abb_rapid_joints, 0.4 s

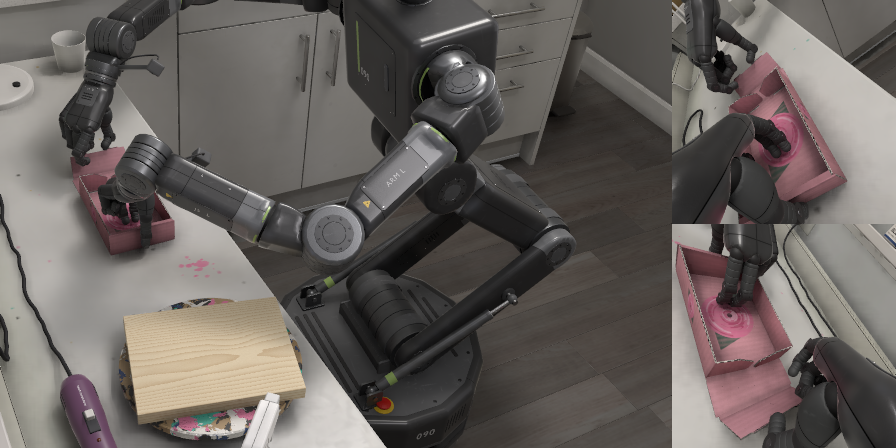R joints 85 46 -81 90 83 -49 -1, 591 -154 794, 1 6 -100, 71 70 5, 29, tips 17 17 107, 16 77 107, 6 43 74, -10 40 66, -21 39 60. L joints 71 20 -53 74 79 -80 -43, 569 45 778, 0 6 -100, -9 99 6, 59, tips 14 -6 124, 24 -80 125, 6 -80 125, -10 -41 61, -21 -40 55. Torso joints 180. Base. Camera 847 1210 1775, -39 -67 -63, -90 42 10
T_ROB_R: MoveAbsJ [85.4,46.1,-81.1,90.5,83.3,-48.9,-1.3], vmax, fine, tool0;
T_ROB_R: g_MoveTo 28.5;
T_ROB_R: Set_thumb [16.5,16.8,106.6];
T_ROB_R: Set_index [16.0,77.2,107.5];
T_ROB_R: Set_middle [6.1,43.4,74.4];
T_ROB_R: Set_ring [-9.8,40.1,65.7];
T_ROB_R: Set_little [-21.0,38.7,59.6];
T_ROB_L: MoveAbsJ [71.2,19.9,-53.3,74.3,78.9,-80.0,-42.6], vmax, fine, tool0;
T_ROB_L: g_MoveTo 58.5;
T_ROB_L: Set_thumb [14.4,-6.5,124.3];
T_ROB_L: Set_index [23.6,-79.7,124.8];
T_ROB_L: Set_middle [6.4,-80.3,124.6];
T_ROB_L: Set_ring [-9.6,-40.8,61.0];
T_ROB_L: Set_little [-21.4,-39.8,55.2];
Set_torso [179.6];
Set_base [0.0,0.0,0.0];

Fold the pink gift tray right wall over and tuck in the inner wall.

T_ROB_R: MoveAbsJ [85.1,51.2,-81.3,93.8,80.3,-46.3,15.2], vmax, fine, tool0;
T_ROB_R: g_MoveTo 29.1;
T_ROB_R: Set_thumb [15.5,15.8,106.6];
T_ROB_R: Set_index [15.9,77.0,107.4];
T_ROB_R: Set_middle [5.8,43.5,74.7];
T_ROB_R: Set_ring [-9.8,40.1,65.4];
T_ROB_R: Set_little [-20.7,38.6,59.7];
T_ROB_L: MoveAbsJ [70.9,19.8,-53.8,74.3,78.4,-79.8,-42.6], vmax, fine, tool0;
T_ROB_L: g_MoveTo 42.8;
T_ROB_L: Set_thumb [15.3,-14.5,124.3];
T_ROB_L: Set_index [23.6,-80.6,125.2];
T_ROB_L: Set_middle [6.4,-80.6,124.6];
T_ROB_L: Set_ring [-9.7,-40.6,61.3];
T_ROB_L: Set_little [-21.1,-39.9,55.4];
Set_base [0.0,-0.1,0.0];
